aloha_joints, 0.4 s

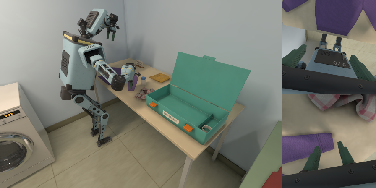R joints 28 70 -19 131 67 -94 82, 330 -365 857, -1 1 -100, -61 -79 0, 44. L joints 135 20 -76 88 -47 115 -97, 379 74 1235, -34 0 -94, 0 -100 0, 110. Torso joints 442. Base. Camera -322 -1390 1547, 50 67 -55, 79 -61 -2
[2.361, 0.350, -1.328, 1.532, -0.818, 2.010, -1.694, 1.00, 0.489, 1.223, -0.329, 2.283, 1.175, -1.633, 1.436, 0.40, 0.442, 0.000, 0.000, 0.000]

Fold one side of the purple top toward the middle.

[2.360, 0.350, -1.329, 1.532, -0.818, 2.010, -1.694, 1.00, 0.452, 1.186, -0.372, 2.238, 1.093, -1.582, 1.418, 0.40, 0.442, 0.000, 0.000, 0.000]
